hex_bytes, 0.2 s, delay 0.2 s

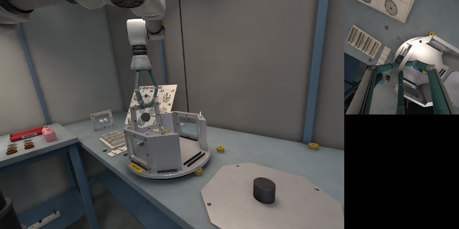R -129 116 675, -5 100 5, 69 7 -72, 19, tips 0 -13 202, 15 7 201, -16 6 200. Base. Camera 328, -3 25 97, 99 10 0

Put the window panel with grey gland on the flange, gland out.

8047F986C800800800FAE800800800800800800800800800800800800
